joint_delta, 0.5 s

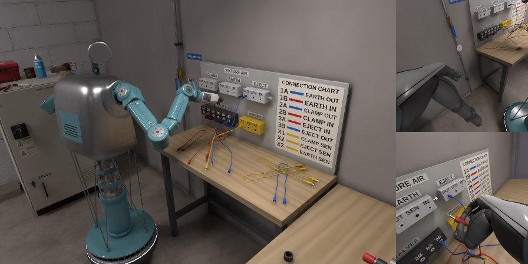R joints -28 52 57 134 39 -70 108, 413 -529 315, 82 21 -54, 22 -97 -4, 1, tips 18 35 106, 20 56 107, 6 45 62. L joints -20 54 48 128 101 -86 1, 307 350 230, -17 -38 -91, -91 42 0, 96, tips 15 12 123, 21 -106 124, 4 -106 125. Torso joints 318. Base. Camera -813 -1308 790, 73 55 -41, 58 -81 -6

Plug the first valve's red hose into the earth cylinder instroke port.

R573657422444377343742499t501509496i501491495m500499500 L500501502501502499501500 T499
